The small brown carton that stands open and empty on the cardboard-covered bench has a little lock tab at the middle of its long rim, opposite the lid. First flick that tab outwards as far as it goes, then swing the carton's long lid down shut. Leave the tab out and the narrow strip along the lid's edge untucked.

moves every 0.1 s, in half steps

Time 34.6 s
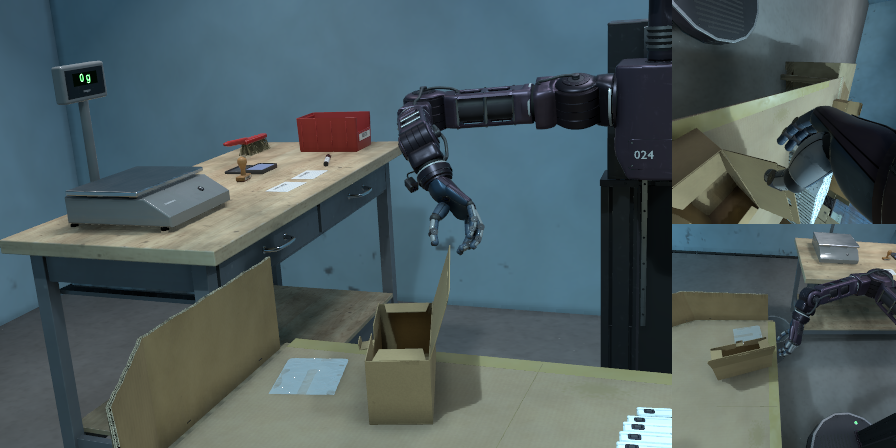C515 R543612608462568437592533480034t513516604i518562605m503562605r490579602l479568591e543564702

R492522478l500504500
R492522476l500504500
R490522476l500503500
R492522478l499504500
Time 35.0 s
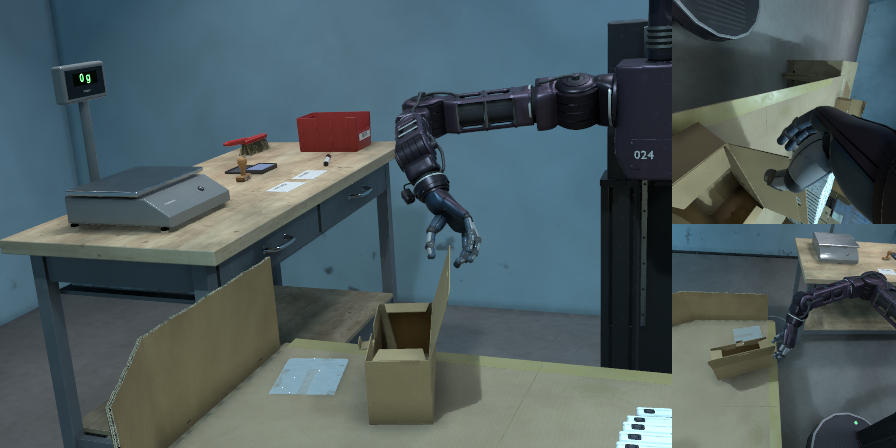C515 R541617603462568437592533480034t513516604i518562605m503562605r490579602l479573591e542566697

R494520482l499504499
R496516486l499504499
R498510490l499504499
R498506492l500502500
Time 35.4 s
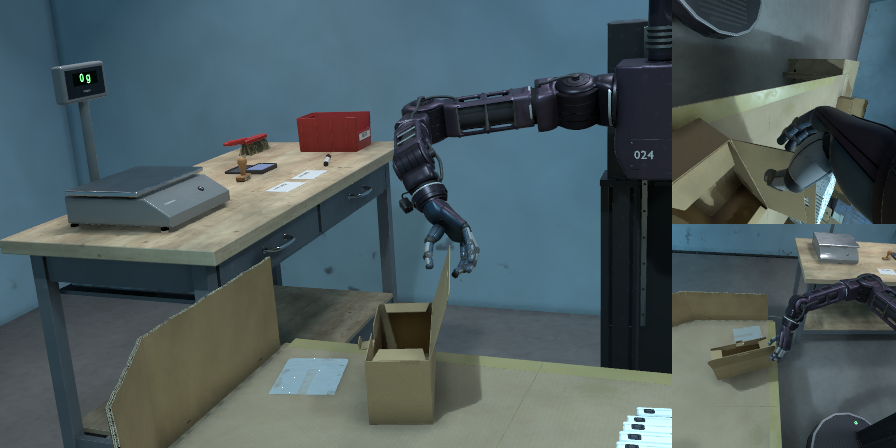C515 R540620600462568437592533480034t513516604i518562605m503562605r490579602l477579590e541568694

Rl500502500
Rl500503499
R502500500l499505498
hold
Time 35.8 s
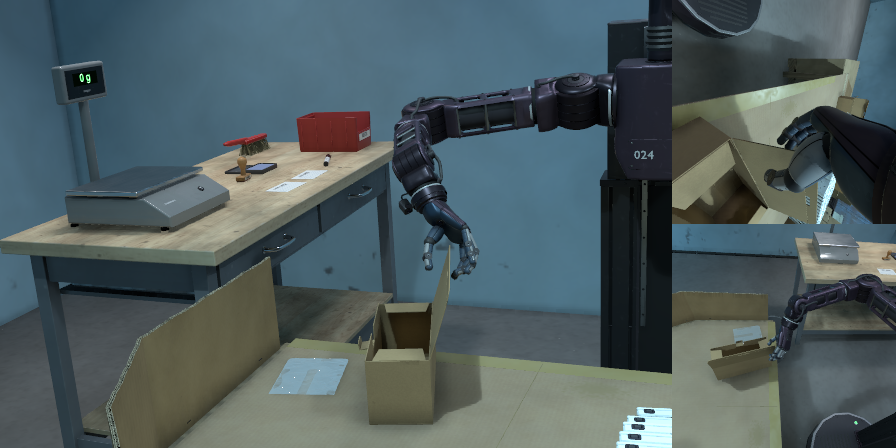C515 R539620600462568437592533480034t513516604i518562605m503562605r490579602l477583588e541568694

hold
Rt500512500i500494501m500493501
Rt500515500i501494501m500492500
Rt500516500i501493501m500491500
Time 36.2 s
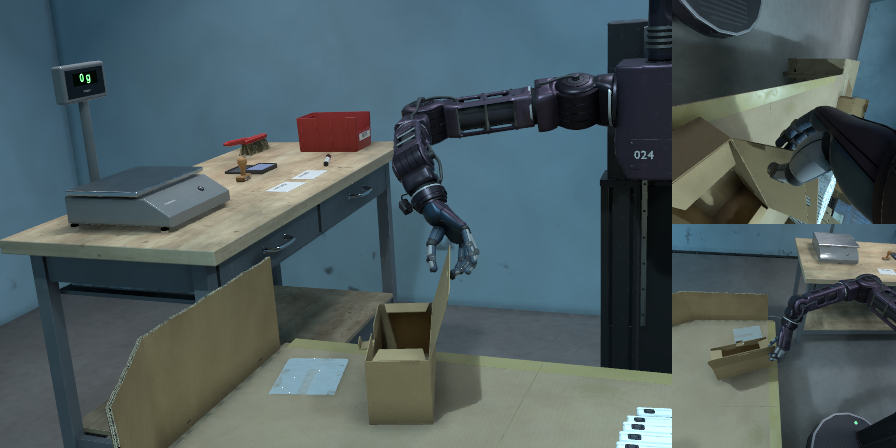C515 R539620600462568437592533480021t513524604i518558606m503557606r490579602l477584588e541568694

Rt501512499i500491499m500490498
Ri499490498m500490498
Ri499489497m500490497
Ri499492498
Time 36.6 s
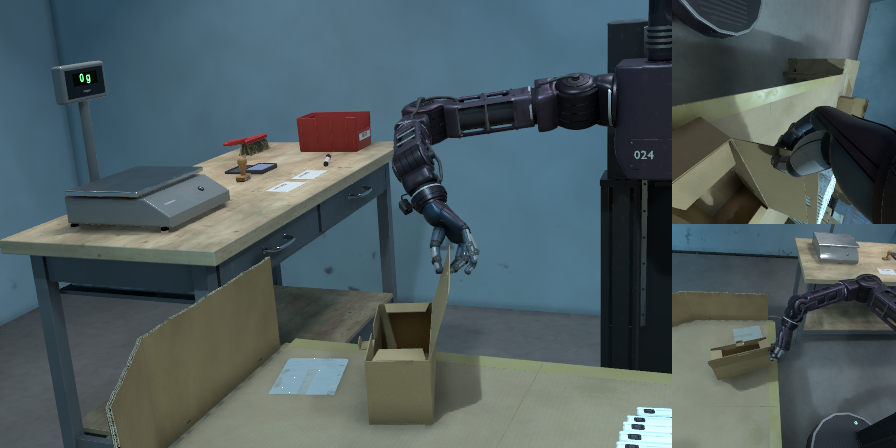C515 R539620600462568437592533480000t513534604i518546604m503546604r490579602l477584588e541568694

Rt500503499i499493498m501491496
Rt501507497i499491497m501490495
Rt500508497i499489495m501489494
Rt500510496i500489494m500490493
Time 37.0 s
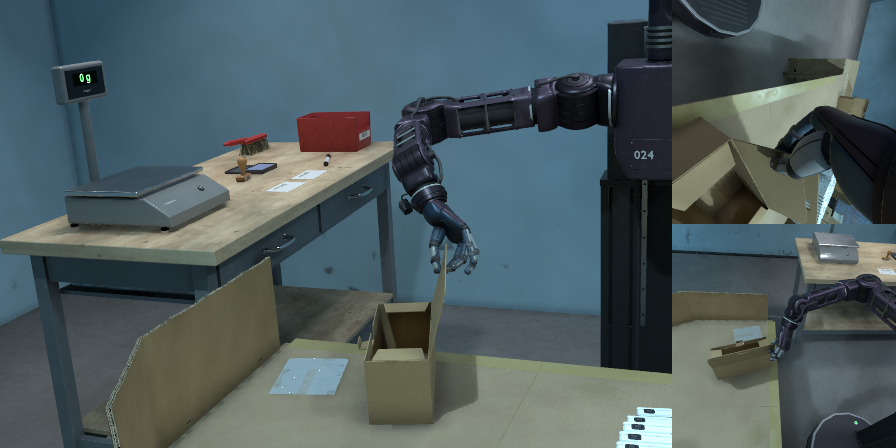C515 R539620600462568437592533480000t513532605i517541603m503541602r490579602l477584588e541568694

Rt500513495i500491495
Rt501517494m501493495
hold
R504498500
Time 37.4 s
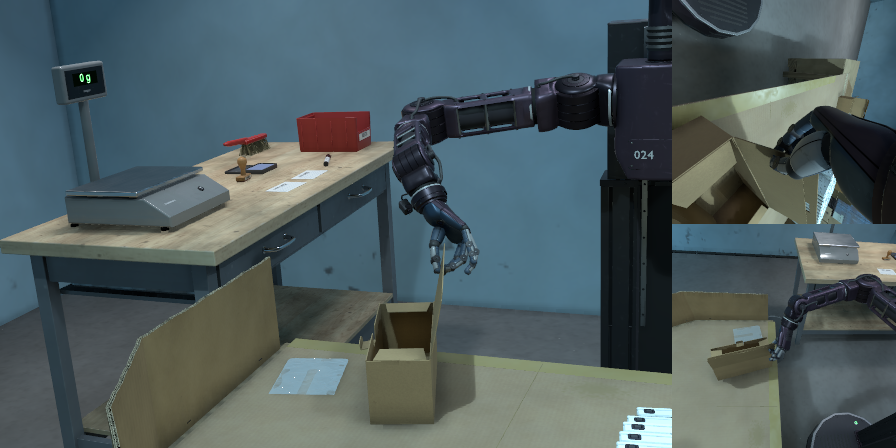C515 R539620600462568437592533480000t513532605i518541603m504540602r490579602l477584588e541568694

R506498498500502500500
R508498498
R512498496500504500500
R514500492500506500500
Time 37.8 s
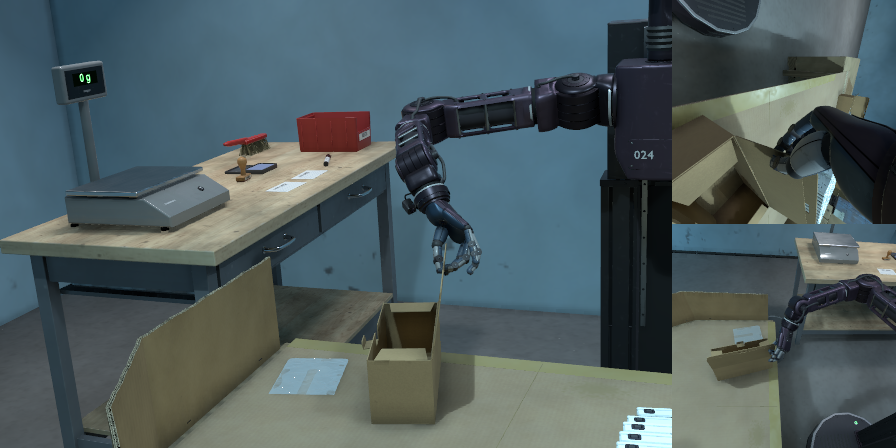C515 R541620599460568438592533478000t513532605i518542603m503540602r490579602l477584588e541568694

R516500488500508500500
R520500486500508500500
R524500484500510500500
R526500482500512500500
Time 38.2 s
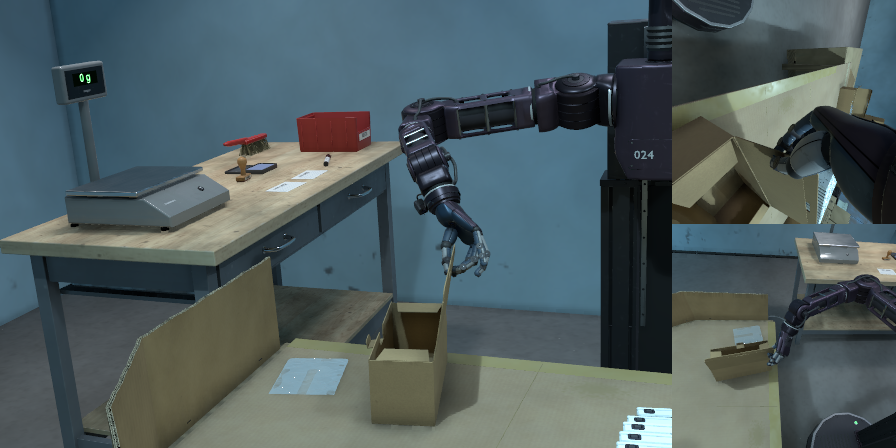C515 R543620597457568440590533473000t513532605i518542603m503540602r490579602l477584588e541569692

R526500482500512500500
R526500480500512500500
R528498482500512500500
R528496482500512500500
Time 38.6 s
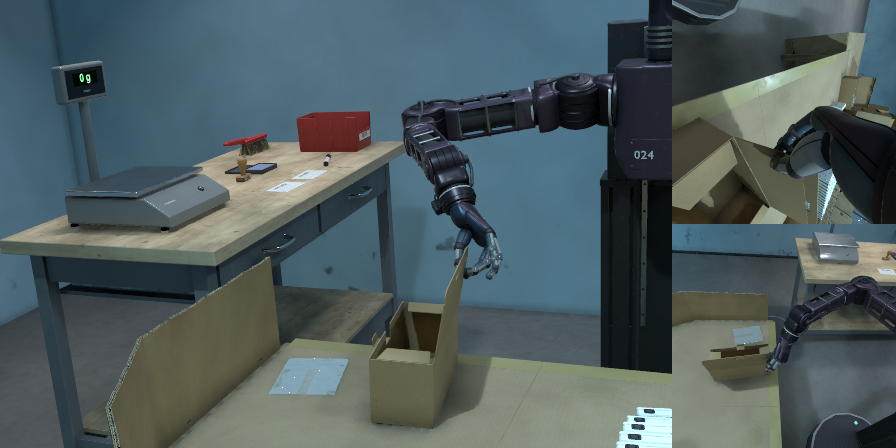C515 R549620593452568445587534465000t513532605i518542603m503540602r490579602l477584588e541569689

R526496482500512500500
R524498482500512500500
R524500482500512500500
R522500486498510502500
